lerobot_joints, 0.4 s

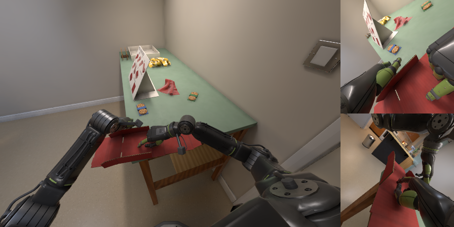R joints 28 42 -37 112 67 -54 -31, 460 -95 855, 26 20 -94, 33 90 28, 0, tips 33 78 95, 29 109 121, 5 41 64, -10 37 59, -22 37 54. L joints 51 11 -50 96 26 -88 31, 537 1 895, 2 4 -100, -93 37 0, 0, tips 65 -96 79, 23 -81 105, 5 -84 111, -13 -78 106, -32 -68 91. Torso joints 394. Base. Camera 99 -35 1371, 69 -30 -66, -40 -92 0
{"right_j1.pos": 28.4, "right_j2.pos": 41.6, "right_j3.pos": -37.2, "right_j4.pos": 112.4, "right_j5.pos": 67.1, "right_j6.pos": -53.6, "right_j7.pos": -30.7, "right_grip.pos": 0, "right_thumb_x.pos": 32.5, "right_thumb_y.pos": 77.8, "right_thumb_z.pos": 94.8, "right_index_x.pos": 29.4, "right_index_y.pos": 109.4, "right_index_z.pos": 121.5, "right_middle_x.pos": 5.5, "right_middle_y.pos": 40.6, "right_middle_z.pos": 63.7, "right_ring_x.pos": -9.6, "right_ring_y.pos": 37.3, "right_ring_z.pos": 59.0, "right_little_x.pos": -21.8, "right_little_y.pos": 37.2, "right_little_z.pos": 54.1, "left_j1.pos": 51.2, "left_j2.pos": 11.4, "left_j3.pos": -49.5, "left_j4.pos": 95.5, "left_j5.pos": 26.0, "left_j6.pos": -88.4, "left_j7.pos": 31.3, "left_grip.pos": 0, "left_thumb_x.pos": 64.5, "left_thumb_y.pos": -95.7, "left_thumb_z.pos": 79.5, "left_index_x.pos": 23.2, "left_index_y.pos": -80.9, "left_index_z.pos": 104.8, "left_middle_x.pos": 4.8, "left_middle_y.pos": -83.9, "left_middle_z.pos": 111.2, "left_ring_x.pos": -13.5, "left_ring_y.pos": -78.5, "left_ring_z.pos": 105.7, "left_little_x.pos": -31.5, "left_little_y.pos": -68.4, "left_little_z.pos": 90.9, "t1.pos": 393.8, "forward.pos": 0.0, "left.pos": 0.0, "turn_left.pos": 0.0}

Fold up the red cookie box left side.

{"right_j1.pos": 28.9, "right_j2.pos": 41.2, "right_j3.pos": -37.9, "right_j4.pos": 111.9, "right_j5.pos": 65.7, "right_j6.pos": -54.6, "right_j7.pos": -30.0, "right_grip.pos": 0, "right_thumb_x.pos": 33.4, "right_thumb_y.pos": 77.5, "right_thumb_z.pos": 95.6, "right_index_x.pos": 27.7, "right_index_y.pos": 103.4, "right_index_z.pos": 123.5, "right_middle_x.pos": 5.5, "right_middle_y.pos": 40.6, "right_middle_z.pos": 63.6, "right_ring_x.pos": -9.7, "right_ring_y.pos": 37.0, "right_ring_z.pos": 59.5, "right_little_x.pos": -21.7, "right_little_y.pos": 37.2, "right_little_z.pos": 54.0, "left_j1.pos": 48.9, "left_j2.pos": 12.9, "left_j3.pos": -50.0, "left_j4.pos": 100.2, "left_j5.pos": 25.3, "left_j6.pos": -90.0, "left_j7.pos": 32.7, "left_grip.pos": 0, "left_thumb_x.pos": 64.4, "left_thumb_y.pos": -96.1, "left_thumb_z.pos": 79.6, "left_index_x.pos": 23.3, "left_index_y.pos": -77.6, "left_index_z.pos": 103.2, "left_middle_x.pos": 4.7, "left_middle_y.pos": -83.8, "left_middle_z.pos": 111.5, "left_ring_x.pos": -13.4, "left_ring_y.pos": -78.4, "left_ring_z.pos": 105.7, "left_little_x.pos": -31.1, "left_little_y.pos": -68.5, "left_little_z.pos": 91.2, "t1.pos": 393.7, "forward.pos": -0.1, "left.pos": -0.1, "turn_left.pos": 0.0}
